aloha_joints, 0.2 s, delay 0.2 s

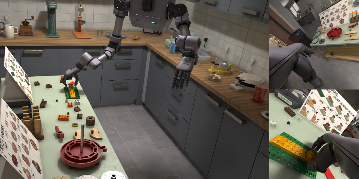R joints -6 6 89 -26 -62 62, 422 -391 886, 0 0 -100, 62 -78 1, 49, tips 14 15 124, 23 79 125, 5 79 125, -11 40 64, -27 38 58. L joints 31 27 97 27 -90 3, 593 425 1179, 0 0 -100, -100 0 0, 96, tips 15 12 123, 26 -105 124, 5 -106 125, -16 -106 122, -40 -102 103. Torso joints 794. Base. Camera 1994 749 1730, -85 -35 -40, -42 90 10
[0.534, 0.476, 1.692, 0.472, -1.567, 0.056, 1.00, 0.015, 0.012, 0.123, 0.026, -0.105, 0.124, 0.005, -0.106, 0.125, -0.016, -0.106, 0.122, -0.040, -0.102, 0.103, -0.097, 0.111, 1.552, -0.454, -1.086, 1.074, 0.51, 0.014, 0.015, 0.124, 0.023, 0.079, 0.125, 0.005, 0.079, 0.125, -0.011, 0.040, 0.064, -0.027, 0.038, 0.058, 0.794, 0.000, 0.000, 0.000]

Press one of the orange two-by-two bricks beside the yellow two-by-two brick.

[0.534, 0.476, 1.692, 0.472, -1.567, 0.055, 1.00, 0.015, 0.012, 0.123, 0.026, -0.105, 0.124, 0.005, -0.106, 0.125, -0.016, -0.106, 0.122, -0.040, -0.102, 0.103, -0.226, 0.288, 1.717, -0.273, -1.121, 1.055, 0.50, 0.015, 0.015, 0.124, 0.023, 0.079, 0.125, 0.005, 0.079, 0.125, -0.012, 0.040, 0.065, -0.027, 0.038, 0.059, 0.794, 0.000, 0.000, 0.000]
